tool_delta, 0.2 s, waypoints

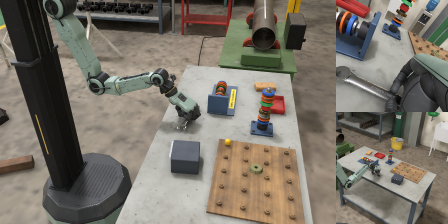R 87 895 1250, 10 99 8, 86 -4 -51, 5, tips 21 38 129, 24 70 131, 8 54 76, -14 51 68. Base. Camera 894, -1 56 83, 100 2 0

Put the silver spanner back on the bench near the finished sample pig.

R499499507499501501495t501508497i501494497m500500500 B500500500
